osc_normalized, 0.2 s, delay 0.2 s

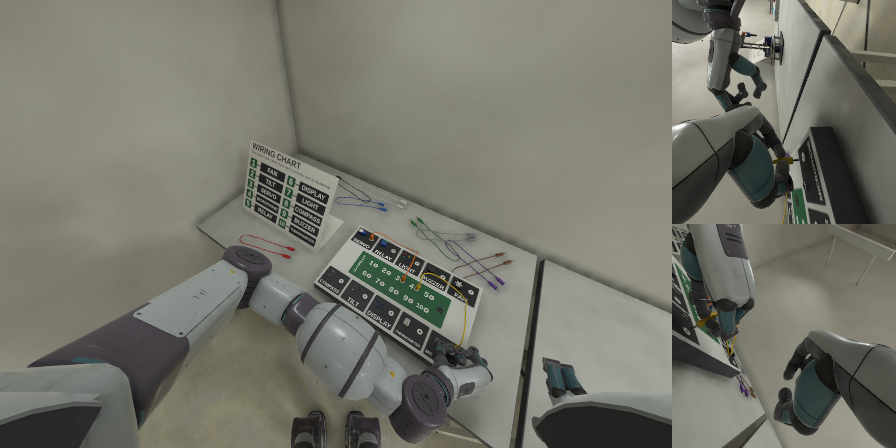R 191 -482 137, 71 -42 -56, 68 23 69, 5, tips 24 40 133, 26 77 136, 9 54 93. L 259 -315 79, 76 -27 -59, 25 96 -12, 0, tips 25 -45 133, 27 -71 135, 9 -56 78. Base. Head 0 51. Camera 134 0 740, 63 0 -78, 0 -100 0

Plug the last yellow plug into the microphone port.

[0.000, 0.000, 0.000, 0.000, 0.000, 0.000, 0.91, 0.000, 0.000, 0.000, 0.000, 0.000, 0.000, 0.000, 0.000, 0.000, -0.017, -0.014, -0.005, 0.056, 0.021, -0.014, 1.00, 0.000, 0.000, 0.000, 0.000, 0.000, 0.000, 0.000, 0.000, 0.000, 0.000, 0.000, 0.000, 0.000, 0.000]
